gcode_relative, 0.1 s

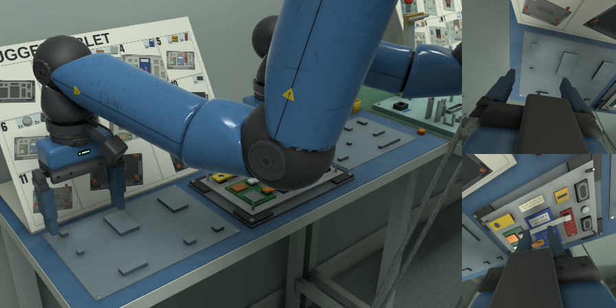R 426 3 52, 0 0 -100, -25 -97 0, 34. L 456 349 67, 0 0 -100, -1 -100 0, 94. Base. Camera -173 591 487, 69 -57 -45, -64 -77 0

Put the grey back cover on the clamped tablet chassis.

T1 G91 G1 X23.1 Y-17.1 Z-0.1 A0.1 B0.1 C-8.0 S34.4
